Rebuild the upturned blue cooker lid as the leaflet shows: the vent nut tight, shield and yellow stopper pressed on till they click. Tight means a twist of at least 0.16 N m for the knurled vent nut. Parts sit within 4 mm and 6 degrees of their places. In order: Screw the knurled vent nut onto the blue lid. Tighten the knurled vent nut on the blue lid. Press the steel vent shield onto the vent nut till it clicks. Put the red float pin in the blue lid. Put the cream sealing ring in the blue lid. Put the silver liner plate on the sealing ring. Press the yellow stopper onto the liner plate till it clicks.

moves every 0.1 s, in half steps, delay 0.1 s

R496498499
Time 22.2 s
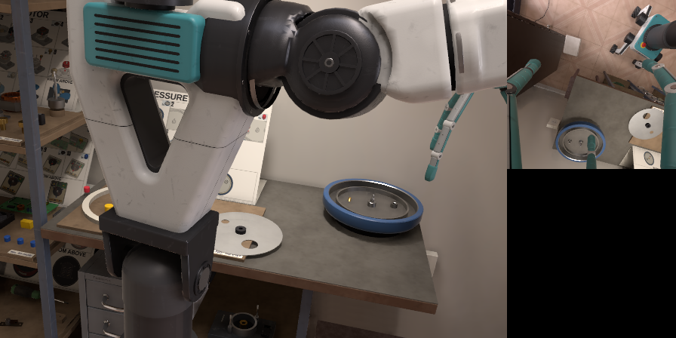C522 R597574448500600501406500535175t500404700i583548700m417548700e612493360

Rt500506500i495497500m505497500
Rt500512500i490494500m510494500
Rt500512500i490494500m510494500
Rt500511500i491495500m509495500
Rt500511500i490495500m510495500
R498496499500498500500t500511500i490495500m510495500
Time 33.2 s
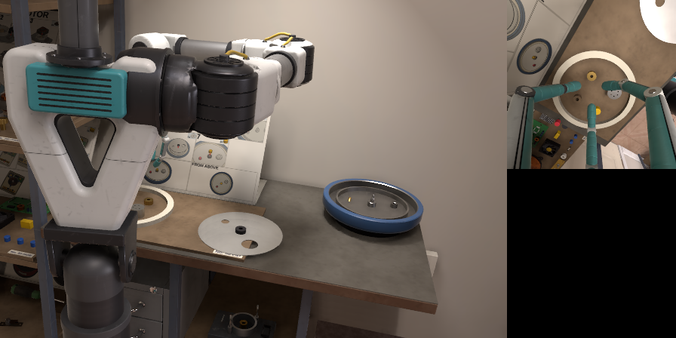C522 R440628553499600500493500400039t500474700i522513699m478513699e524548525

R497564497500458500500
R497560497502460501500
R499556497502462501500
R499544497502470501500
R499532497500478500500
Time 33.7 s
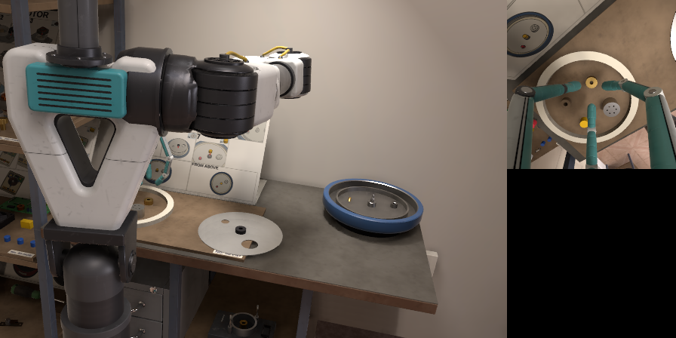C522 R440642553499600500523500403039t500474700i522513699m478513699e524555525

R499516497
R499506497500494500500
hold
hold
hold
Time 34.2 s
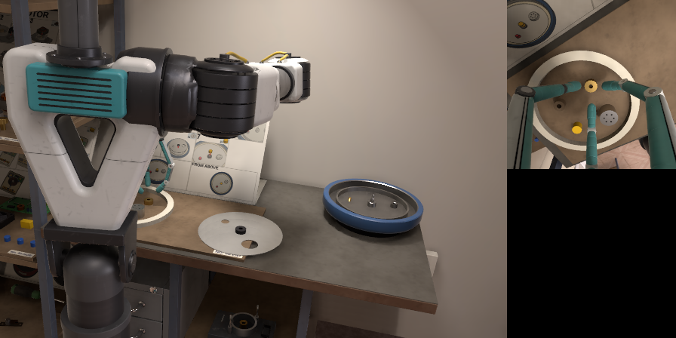C522 R440646552499600500533500406039t500474700i522513699m478513699e523558525

R496512499
R496528499
R494540498
R496540499
R496534499
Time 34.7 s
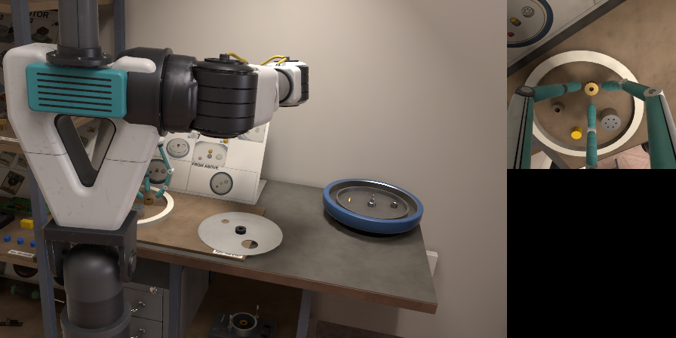C522 R440650553499600500533500406039t500474700i522513699m478513699e523560525

R498526499
R498514499
hold
hold
R499498497
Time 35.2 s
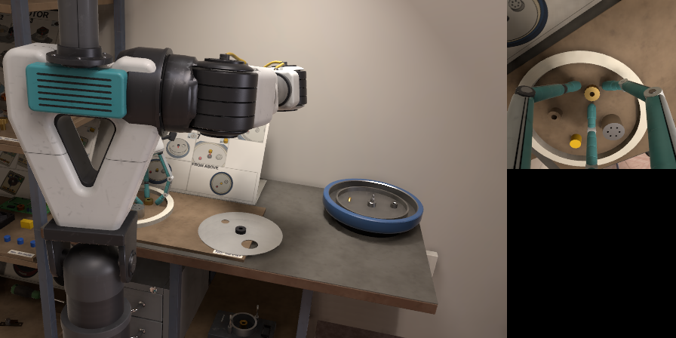C522 R439656553499600500533500406039t500474700i522513699m478513699e522563525

hold
Rt500503500i498498500m502498500
Rt500505500i496497500m504497500
Rt500505500
Rt500505500i496498500m504498500
Rt500505500i496498500m504498500
Rt500505500i496498500m504498500
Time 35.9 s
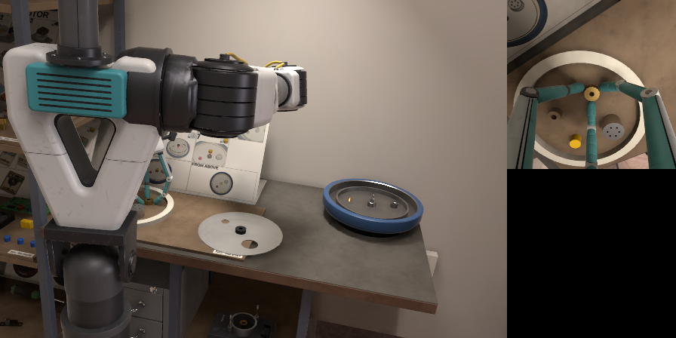C522 R439656553499600500533500406027t500480700i518510699m482510699e522563525

Rt500505500i496498500m504498500
Rt500501500i499500500m501500500
Rt500504498i495497498m505497498
Rt500508497i489493496m511493496
Rt500512496i485491494m515491494
hold
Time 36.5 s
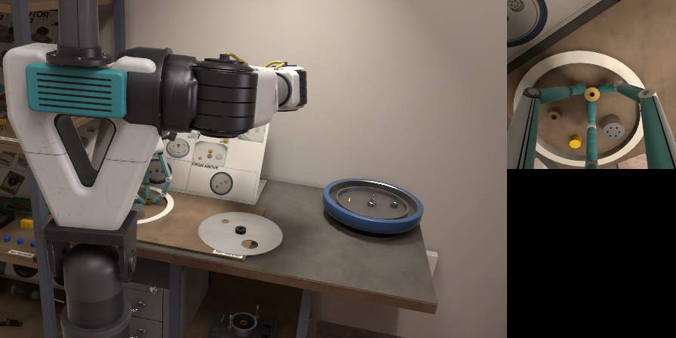C522 R439656553499600500533500406021t500484699i515509699m485509699e522563525

R499496497i487492495
R499488497
R499478497m513491495
R496464499
R496450499
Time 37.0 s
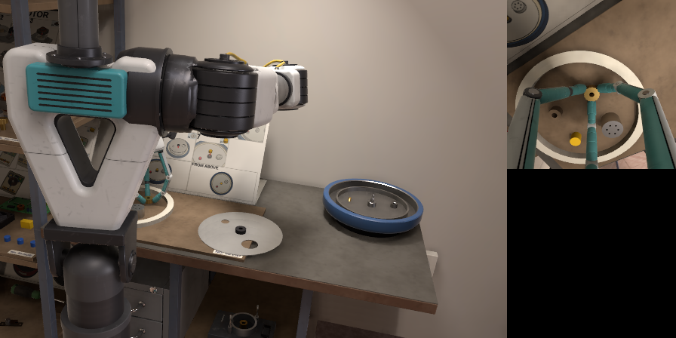C522 R440654552499600500533500406020t500484699i514508699m485509699e522562525

R496438499
R499434497
R499440497
R499452497
R499470497
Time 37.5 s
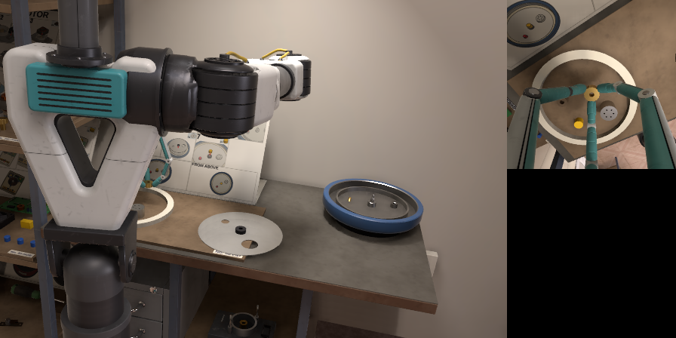C522 R439641553499600500533500406020t500484699i514508699m485509699e524556525

hold
hold
hold
R515496500501492498500
R536492501501482498500
R563488503500470500500
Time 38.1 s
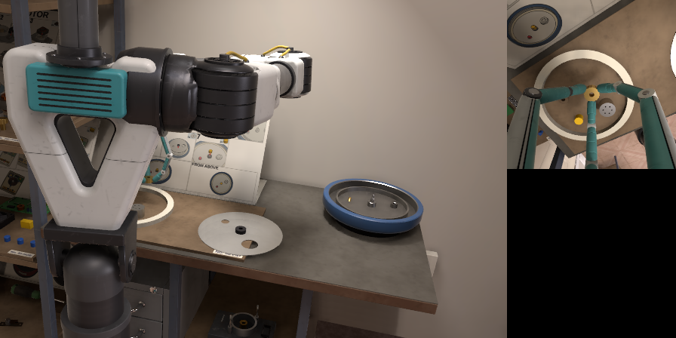C522 R440639553499600500534500406020t500484699i514508699m485509699e524554525

R582484505500462500500e570486470
R593482504500458500500e579482463
R597480506500456500500
R598482507498454499500
R598482507498454499500
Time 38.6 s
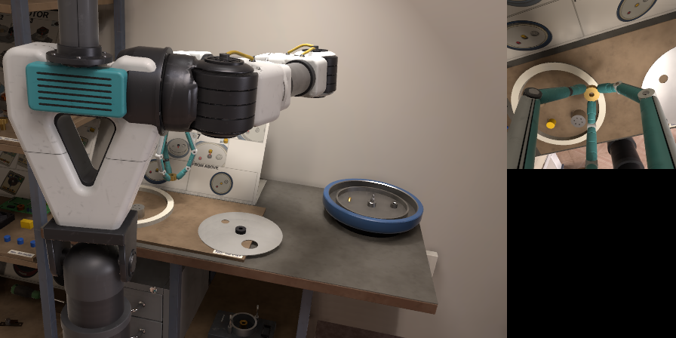C522 R457636554499600500558501419020t500484699i514508699m485509699e539551518

R598484507498454499500
R599482505501454498500
R601484506501454498500
R601484506501454498500
R601488506500454500500
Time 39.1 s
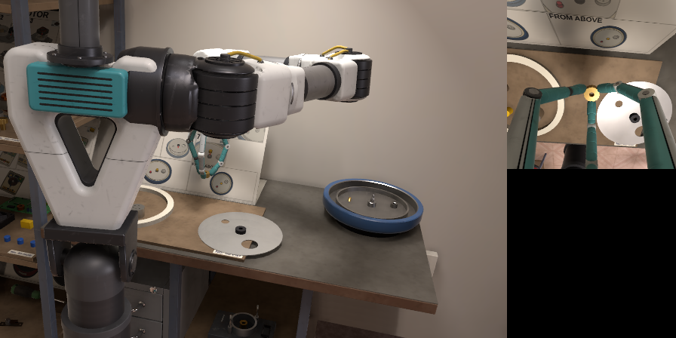C522 R480633555499600499583500444020t500484699i514508699m485509699e554550507

R598492507500454500500
R598496507500454500500
R598498507501454498500e548496444
R598500507501454498500e542494448
R600500507501454498500
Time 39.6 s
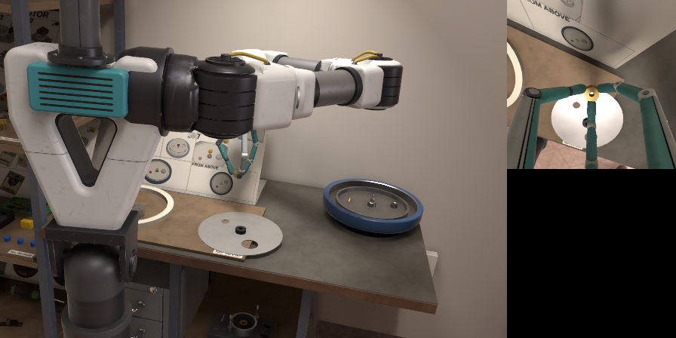C522 R500632556499600499596500472020t500484699i514508699m485509699e566549495

R601500506498454499500i487493496m513490495
R600498507498454499500
R598498507500452500500
R597500506501452498500
R599500505501454498500
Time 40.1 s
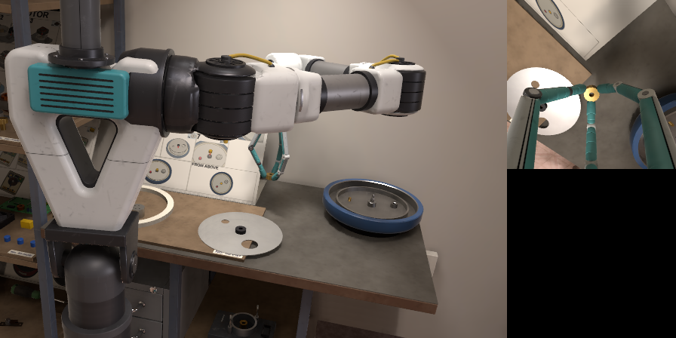C522 R524632558500600499599500510020t500484699i514509699m485508699e573549484

R599500505501454498500
R598498507500454500500
R598498507500454500500
R598500507501454498500e511498477
R598500507501454498500e510496480
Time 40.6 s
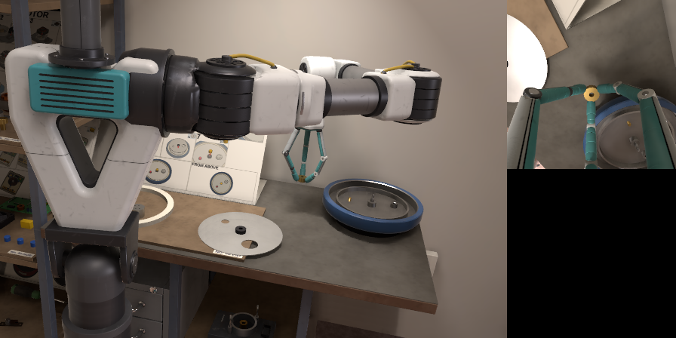C522 R547633559500600499590500544020t500484699i514509699m485508699e578550476

R598498507501454498500i488492495
R599498505501454498500
R597498504501454498500
R589498503501458498500
R572498503500466500500
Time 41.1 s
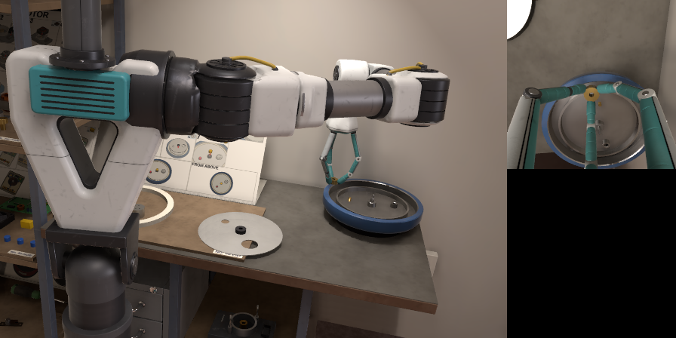C522 R569633560501600499570500572020t500484699i514509699m485508699e579550472

R552498504500474500500
R528498500
hold
R501496498501498498500
hold
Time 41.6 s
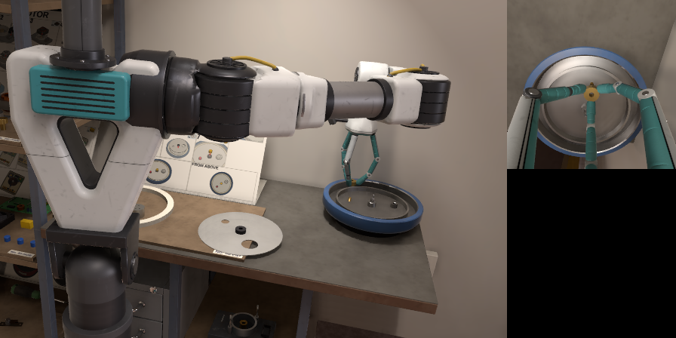C522 R580634561501600499556500583020t500484699i514508699m485508699e579550472

Rt500510497i489491496m514492495
hold
hold
hold
R495494496
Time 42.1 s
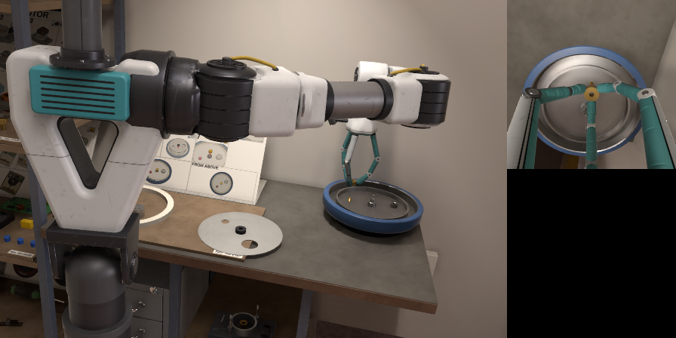C522 R580634561501600499555500583020t500484699i515508699m486509699e579550472

hold
R497496497i487493495m513490495
hold
hold
R498512499500492500500
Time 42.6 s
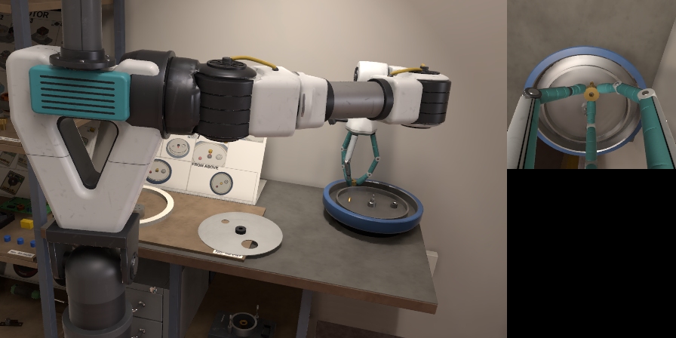C522 R580633561501600499556500583020t500484699i514508699m485508699e580550472

R501528498500484500500
R501542498500480500500
R501546498500484500500
R499538497500490500500
R497526497
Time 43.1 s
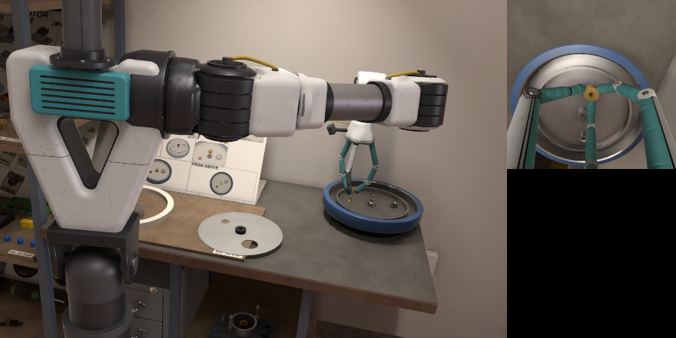C522 R581641561501600499547500588020t500484699i514508699m485508699e579552472

R497518497
R497514497
hold
Ri489491495
hold
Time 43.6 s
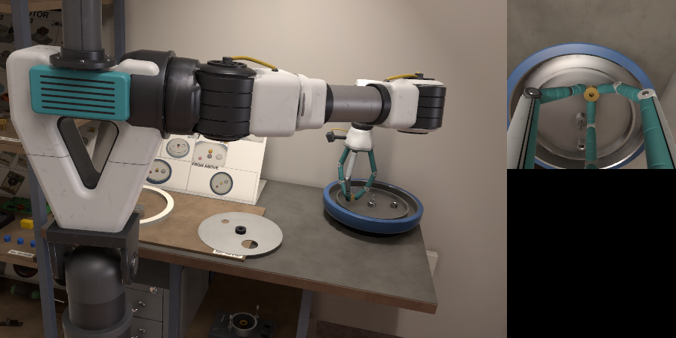C522 R581645561501600499545500589020t500484699i514508699m485508699e579554473

hold
hold
R497496497500516500500
R496496499500534500500
R496496499500562500500
R496496499500584500500e496496505
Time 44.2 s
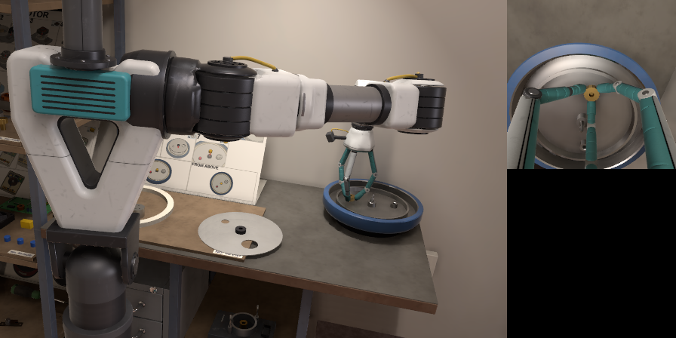C522 R581645561501600499553500585020t500484699i515508699m485509699e579554473

R496494499502608501500
R496494499502622501500
R496496499500630500500t499510497i488493496m514490494
R496496499500634500500
R496496499500634500500
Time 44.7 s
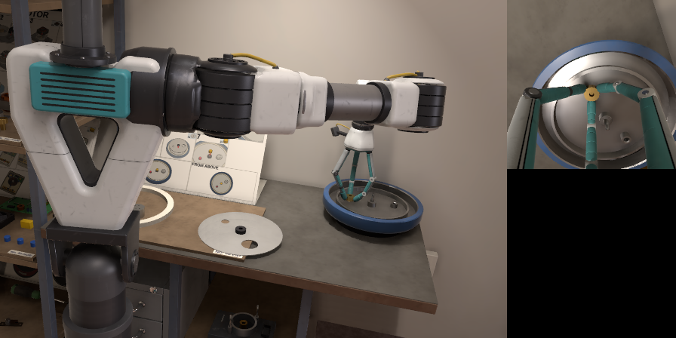C522 R580645561500600499595500533020t500484699i515507699m485509699e579553473

R497496497500636500500
R499496497500636500500e498498506
R499496497501636498500
R499496497501634498500i487494495
R499496497501634498500
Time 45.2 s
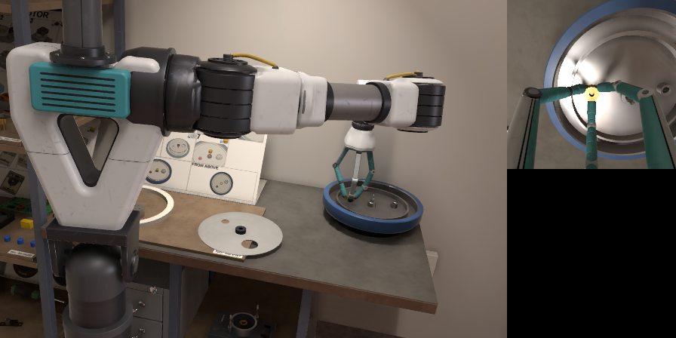C522 R580646561499600499571500429020t500484699i515507699m486509699e579553473

R499496497500634500500
R499496497500636500500
R499496497500636500500
R497496497500636500500e499498504
R497496497500634500500i487495496
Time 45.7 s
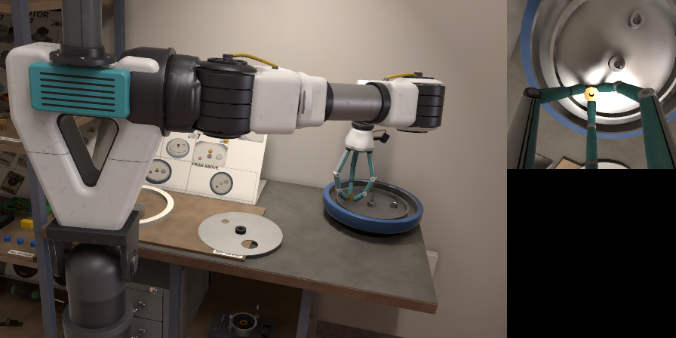C522 R580646562499600500478500403020t500484699i515507699m486509699e579553473

R497496497501634498500
R497496497500634500500m513489494
R497496497500636500500
R497496497500636500500
R497496497500636500500t500507498i493498497m509492496
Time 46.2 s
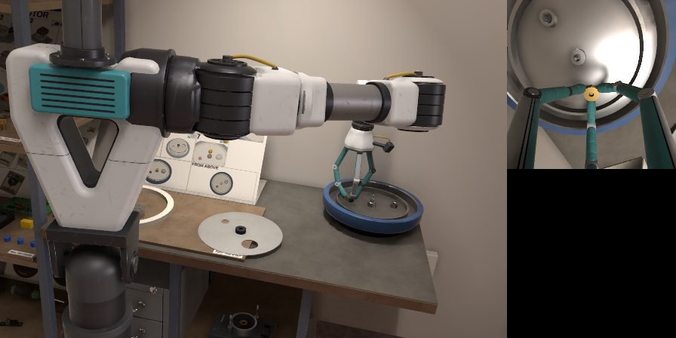C522 R581646562500600501405500467020t500483699i514508699m485508699e579553473

R497496497500634500500t500508498i491497497m510491496e497494507
R497496497500634500500t500507498i493497498m510492496
R497496497500634500500t499508497i491496497m512491495
R497496497500632500500t499510497i490495496m513490494
R497496497500618500500t499509497i491496497m512491495
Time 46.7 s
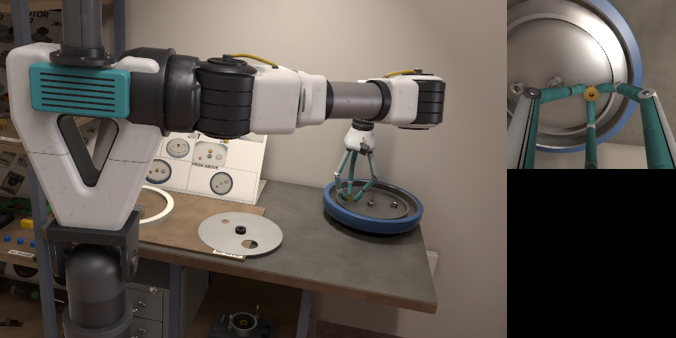C522 R581646561501600501422500563021t500483699i514508699m485508699e579552473

R497496497500596500500i490495497m513491495
R497496497500560500500t499507498i493497498m510493496
R497496497500530500500
Rm511492496
hold
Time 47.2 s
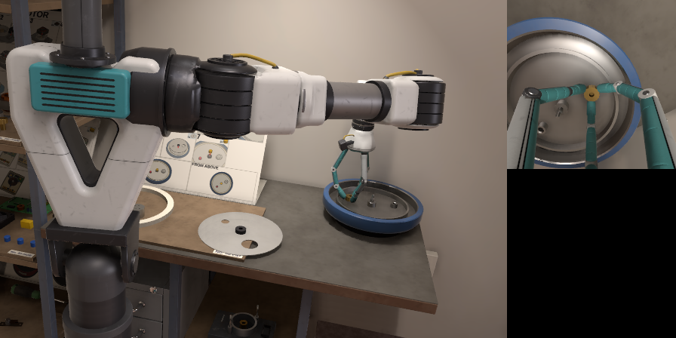C522 R581646561501600500474500597021t500484699i515508699m485508699e579552473

hold
R497496497500492500500t500505499i494497498m508494497
R497496497500480500500t500502499i498499499m503498499
R497496497500458500500t500499500i501500500m499500500
R497496497500434500500t500499500i501500500m499501500
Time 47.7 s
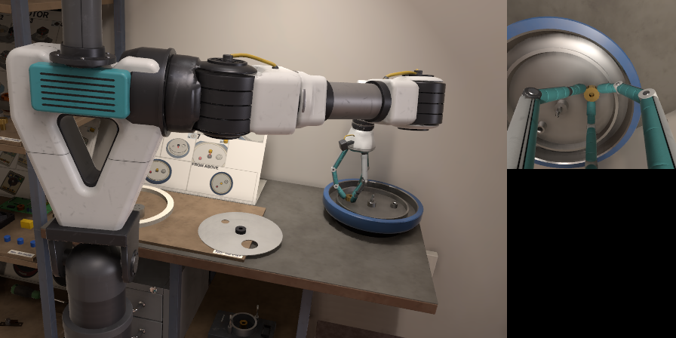C522 R581646561501600500469500595022t500483699i515509699m484509699e579552473

R496496499500408500500t500498500i502500500m499501500
R498496499500388500500t500498500i503501500m499502500
R498496499500378500500t500497500m498501500
R498496499500374500500e497500501
R497496497500372500500t500498500i501501500m499501500
